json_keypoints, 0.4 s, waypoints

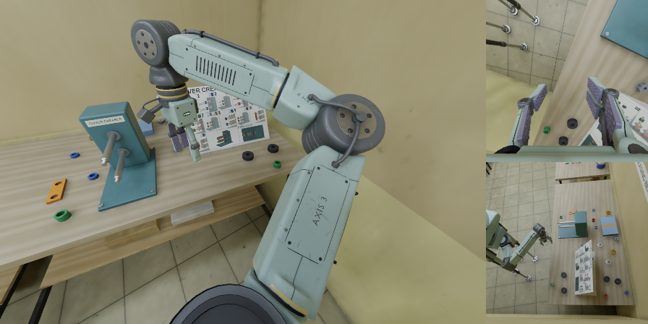R 639 60 207, 0 0 -100, 83 56 0, 70. Base. Head -12 40. Camera 239 -18 478, 75 -15 -64, -20 -98 0
{"arm": {"points": [638.7, 59.9, 327.1, 601.5, 35.0, 207.1, 676.2, 85.1, 207.2]}, "base": [0.0, 0.0, 0.000], "head": [-0.202, 0.700]}

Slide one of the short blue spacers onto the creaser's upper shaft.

{"arm": {"points": [640.0, 60.1, 326.8, 602.0, 35.1, 207.0, 676.2, 85.9, 206.7]}, "base": [-6.3, 41.5, -0.024]}
